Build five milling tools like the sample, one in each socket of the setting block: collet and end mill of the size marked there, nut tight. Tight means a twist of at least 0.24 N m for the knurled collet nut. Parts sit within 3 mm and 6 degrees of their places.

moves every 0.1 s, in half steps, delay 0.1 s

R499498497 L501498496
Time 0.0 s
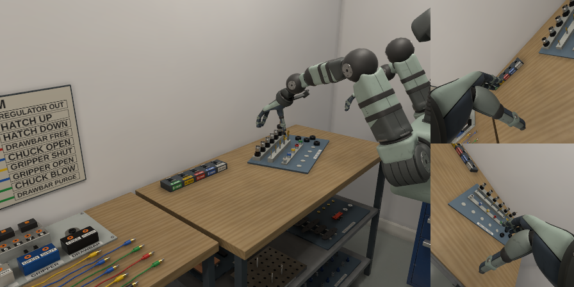C520 R658608648500600501422500563081t513490603i518589604m503590605r489590602e662536578 L553605581501600499577499437081t513510603i518411604m503411605r489410602e599536501

B501500503
B504499512
L499500497 B508498525
B512496539
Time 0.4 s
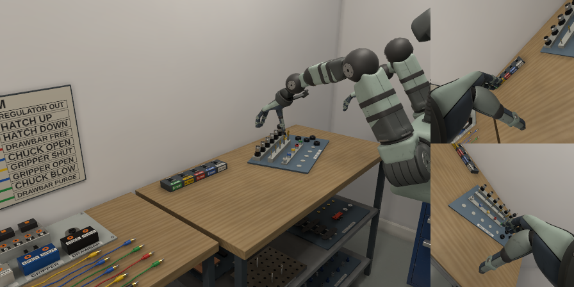C520 R654608648500600501421500561081t513490603i518589604m503590605r489590602e661536578 L551604578501600499579499438081t513510603i518411604m503411605r489410602e599536500

R498500499 B516496550
L498500499 B519495560
B522495568
B524495575
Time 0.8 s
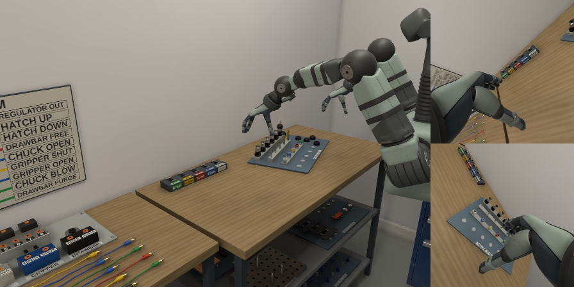C520 R628609650500600500413500549081t513490603i518589604m503590605r489590602e647536581 L537605565501600499587499451081t513510603i518411604m503411605r489410602e596536495

B525495578
B525494580
B525494580
B525494577
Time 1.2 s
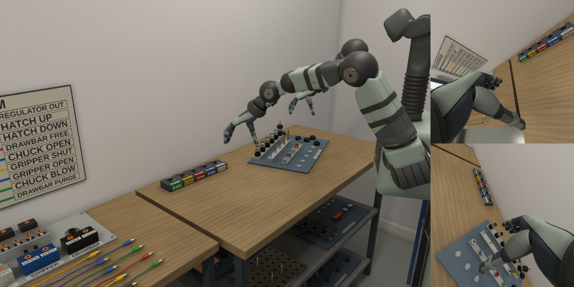C520 R590608643500600501404500527081t513490603i518589604m503590605r489590602e624536581 L520605540501600500596499472081t513510603i518411604m503411605r489410602e594536486

B523495572
B520495564
B518496557
B515496545
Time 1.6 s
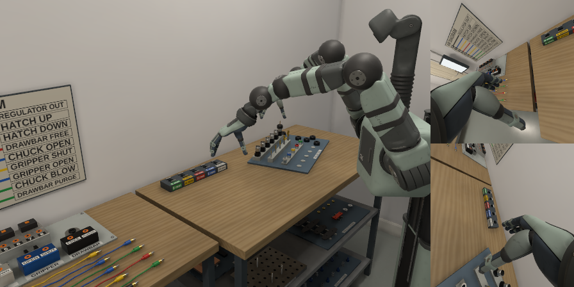C520 R557609631500600501400500508081t513490603i518589604m503590605r489590602e603536576 L509605515501600500600499492081t513510603i518411604m503411605r489410602e593536477

B511497534
B506498521
hold
hold
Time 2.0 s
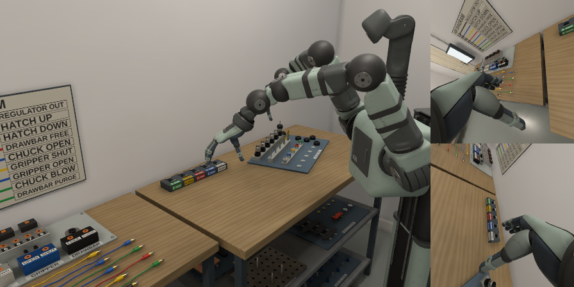C520 R544609623500600501400500499081t513490603i518589604m503590605r489590602e593536572 L506605504501600500600499501081t513510603i518411604m503411605r489410602e594536472

hold
hold
hold
hold
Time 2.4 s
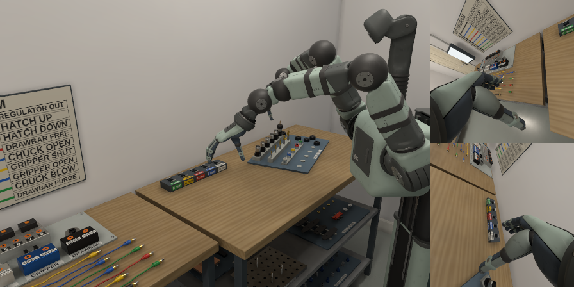C520 R545608623500600501400500499081t513490603i518589604m503590605r489590602e593536572 L507604504501600500600499501081t513510603i518411604m503411605r489410602e594536472

hold
hold
hold
E490501
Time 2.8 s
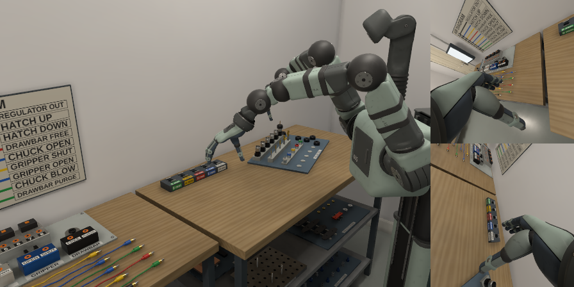C520 R545608623500600501400500499081t513490603i518589604m503590605r489590602e593536572 L507605504501600500600499501081t513510603i518411604m503411605r489410602e594536473

E465504
E431507
E402510
E389511
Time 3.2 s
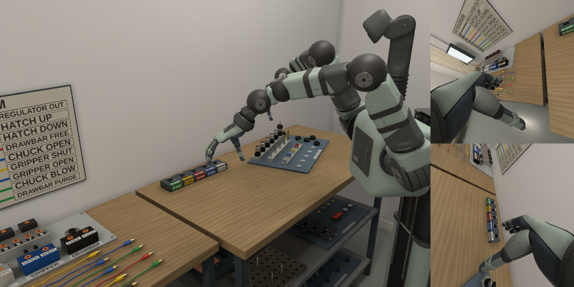C520 R545608623500600501400500499081t513490603i518589604m503590605r489590602e593536572 L507605504501600500600499501081t513510603i518411604m503411605r489410602e593536473

E396511
E423508
hold
hold
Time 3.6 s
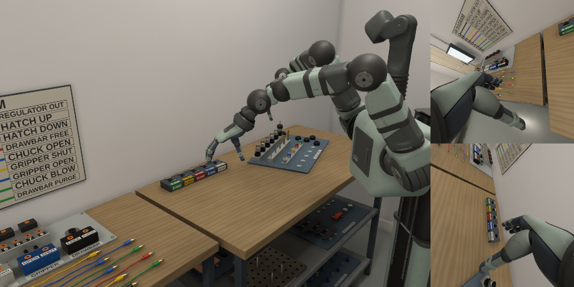C520 R545608623500600501400500499081t513490603i518589604m503590605r489590602e593536572 L507605504501600500600499501081t513510603i518411604m503411605r489410602e593536473

hold
hold
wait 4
Ri501500500r500493501
Rm501500500r500468497
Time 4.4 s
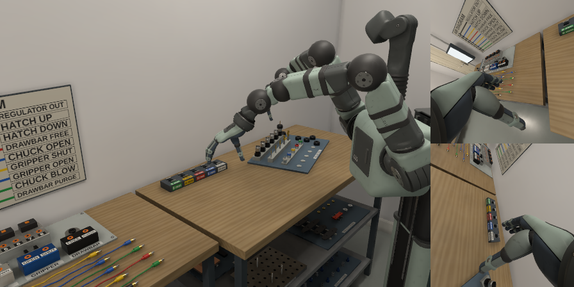C520 R545608623500600501400500499081t513490603i518589604m503590605r489590602e593536572 L507605504501600500600499501081t513510603i518411604m503411605r489410602e593536473

Ri502500500m502500500r501447475
Rr502456458
Rr501479463
Rr501496480
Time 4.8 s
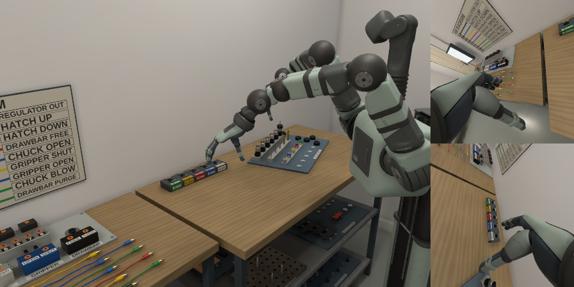C520 R545608623500600501400500499081t513490603i520589604m505590605r491535570e593536572 L507605504501600500600499501081t513510603i518411604m503411605r489410602e593536473

hold
Rr500500495
R507502508500502500500t500503501i500494501m500497500
R511508524500508500500t500507501i500490501m500493500
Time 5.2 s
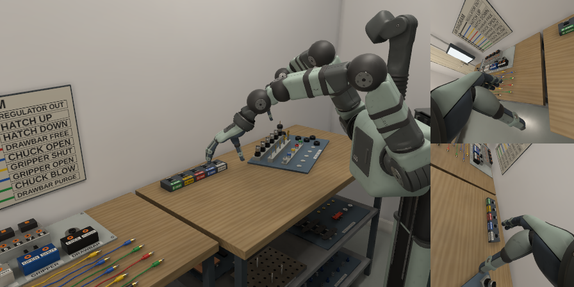C520 R545608623500600501400500499081t513489603i520589604m505590605r491534557e593536572 L507605504501600500600499501081t513510603i518411604m503411605r489410602e593536473

R520516552500514500500t500509501i500489500m500490500
R529524578500520500500t500510500i500490500m500489500
R537532597500526500500t500510500i500490500m500489500
R541538608500530500500t500511500i500494500m500489500
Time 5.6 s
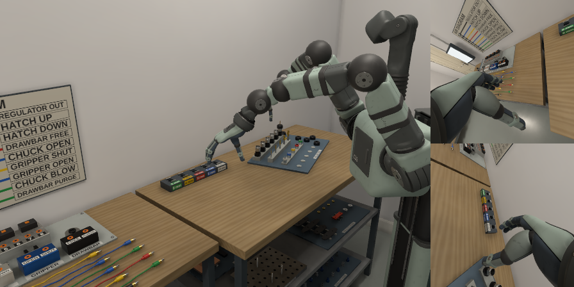C520 R549613636500600500401500510063t513501604i520574605m505578605r491534556e592536579 L507605504501600500600499501081t513510603i518411604m503411605r489410602e593536472

R540536612502530501500t500506500i500495500m500495500
R542536614500530500500t500505500m500495500e493526582
R543536612501532498500t500505500i500497500m500498500r500500499
R543538609501530498500t501516498i500492499m500492498r500500498
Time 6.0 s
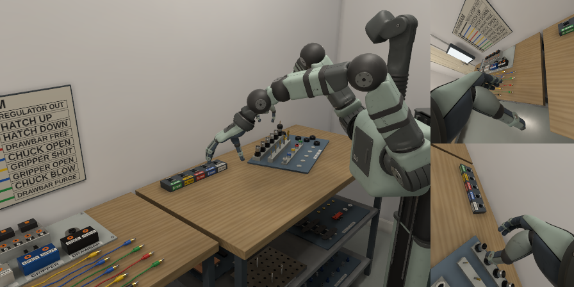C520 R557621660500600500405500532047t513509605i520568605m505569605r491534556e591540597 L507605504501600500600499501081t513510603i518411604m503411605r489410602e593536472

R541536611502530501500t500501500i501500500m500499500r501500500
R542536614502532501500i500502500r500500501
R542536614502532501500r500500501
R542538614500530500500
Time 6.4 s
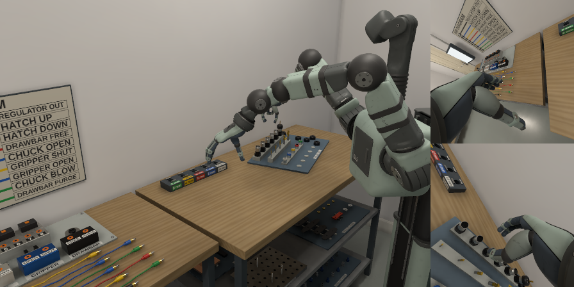C520 R566629684500600500415500552041t513513604i520567605m505567605r492534555e594547613 L507605504501600500600499501081t513510603i518411604m503411605r489410602e593536472

R541536611501530498500
R541536611503530500500
R541536611502530501500
R541536611502530501500
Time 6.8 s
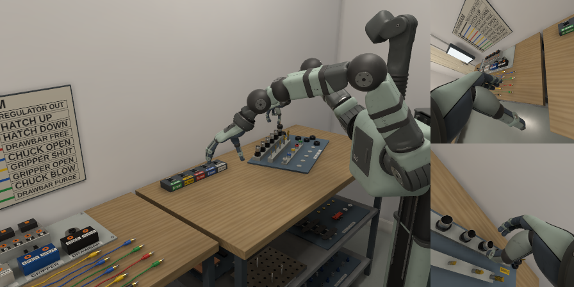C520 R574637708501600500428501569044t513511605i520567605m505567605r492534556e600558629 L507605504501600500600499501081t513510603i518411604m503411605r489410602e593536472

R539534604503530500500
R530532586503524500500
R521528560502516501500
R513524531502510501500 L501500496
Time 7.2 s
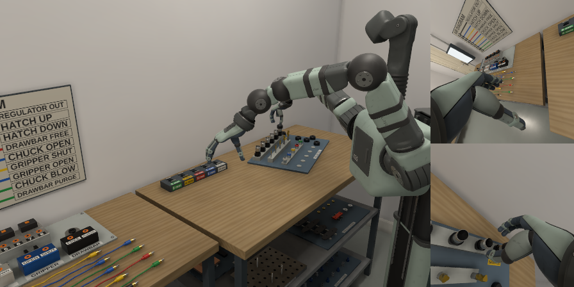C520 R581645728501600500442501582044t513511605i520567605m505567605r492534556e609574642 L507605504501600500600499501081t513510603i518411604m503411605r489410602e593536472

R507516511
hold
hold
hold
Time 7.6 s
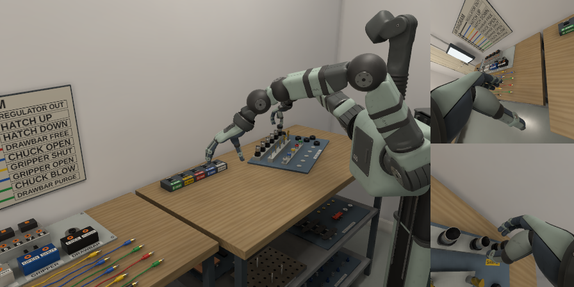C520 R582648731500600500445500583044t513511605i520567605m505567605r492534556e612581645 L507605504501600500600499501081t513510603i518411604m503411605r489410602e593536472

hold
hold
hold
R505496494
hold
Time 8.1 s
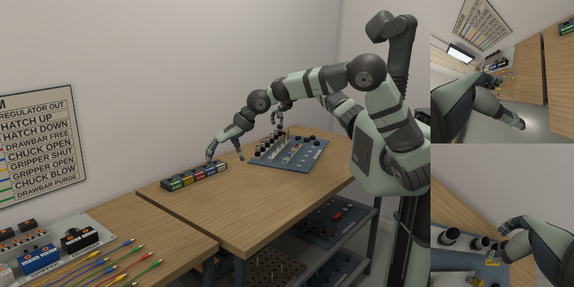C520 R582648731500600500445500583044t513511605i520567605m505567605r492534556e612581645 L507605504501600500600499501081t513510603i518411604m503411605r489410602e593536472

hold
hold
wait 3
R498510493
R495526491
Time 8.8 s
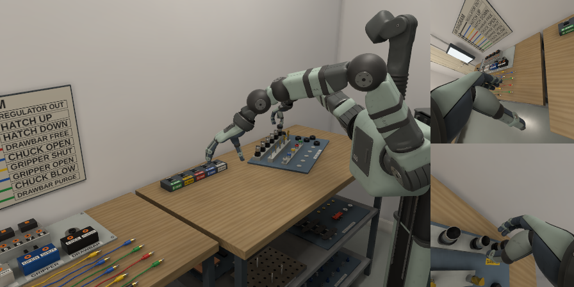C520 R582648731500600500444500583044t513511605i520567605m505567605r492534556e612580645 L507605504501600500600499501081t513510603i518411604m503411605r489410602e593536472

R495538491
R496540492
R499536494
R503526497
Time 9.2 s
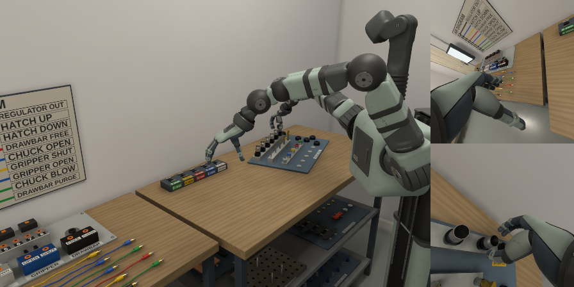C520 R581655730501600500444500583044t513511605i520567605m505567605r492534556e610583645 L507605504501600500600499501081t513510603i518411604m503411605r489410602e593536472

R503512497
hold
hold
Rt500503500i500499500m500498500
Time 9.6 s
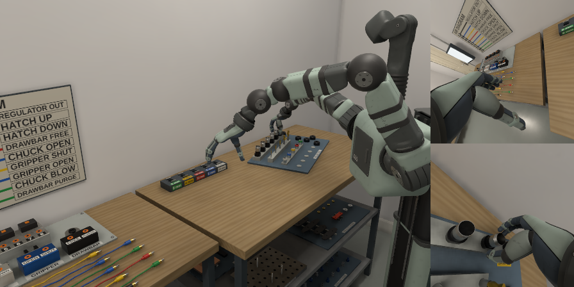C520 R581659730500600500445500583044t513511605i520567605m505567605r492534556e610585646 L507605504501600500600499501081t513510603i518411604m503411605r489410602e593536472

Rt500506500i500495500m500495500
Rm500495500
Rt500505500i500495500m500495500
Rt500504500i500495500m500495500
Rt500504500i500496500m500495500
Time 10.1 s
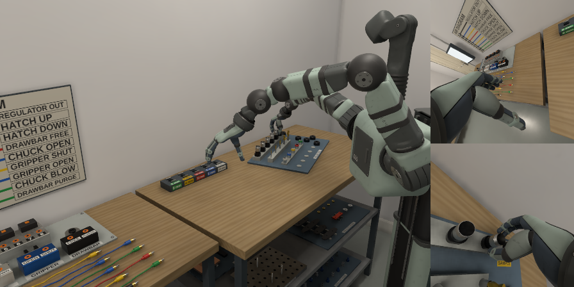C520 R581659730500600500444500583033t513517605i520562605m505562605r492534556e610585646 L507605504501600500600499501081t513510603i518411604m503411605r489410602e593536472

Rt500504500i500496500m500495500
Rt500504500i500496500m500495500
Rt500505500i500496500m500499500
Rt500505500i500495500m500501500
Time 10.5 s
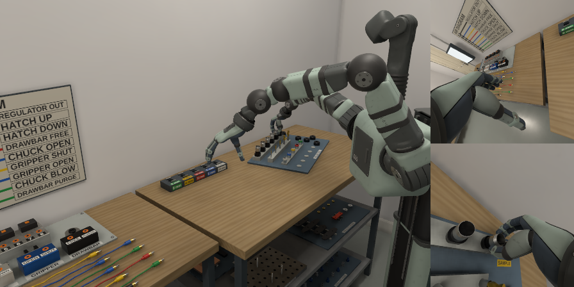C520 R581659730500600501444500583023t513521605i520557605m505556606r492534556e610585646 L507605504501600500600499501081t513510603i518411604m503411605r489410602e593536472

Rt500502499i500499500m500497499
Rt501510497i499495499m500493498r500500498
Rt501513496i499493498m500492497
Rr500500497
Rt501514496i499492498m500492498
Rr500500498
Rr500500498
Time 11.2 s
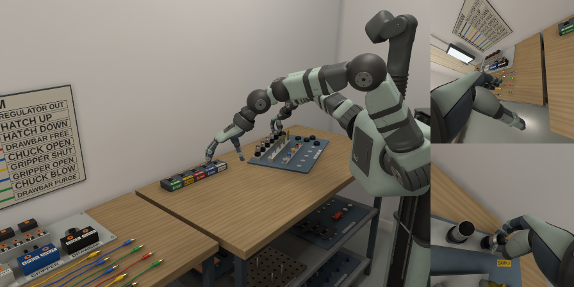C520 R581659730500600501444500583018t513524604i520555605m506555606r492534551e610585646 L507605504501600500600499501081t513510603i518411604m503411605r489410602e593536472

Rt501515496m499492497r500500498
Rt501515495i499492497r500500498
R503494497t502516495r500500498
R503478497m500492497r500501498
R501456496
R496428492t502518494i498490497m500491496r500501499
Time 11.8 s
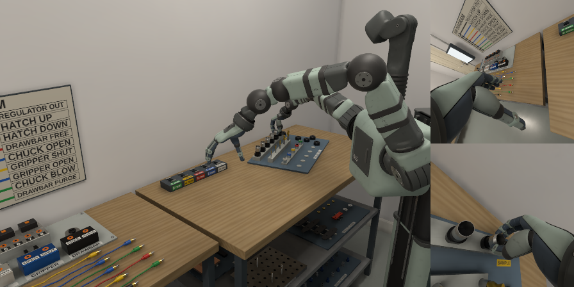C520 R581658730500600500445500583018t513524604i520555605m505555606r492534549e610585646 L507605504501600500600499501081t513510603i518411604m503411605r489410602e593536472

R491412485500502500500t502519493m500490496r500501499
R474418469500504500500r500501499
R455440451500506500500r500501499
R431464429501508498500t501518494
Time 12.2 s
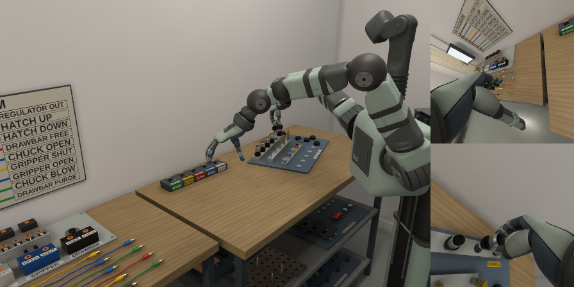C520 R578643727500600500446500584018t514525604i520555605m505554605r491536548e607574642 L507605504501600500600499501081t513510603i518411604m503411605r489410602e593536472

R416484414500510500500
R405494405498512499500
R406498403498512499500e419480422
R406502403500512500500
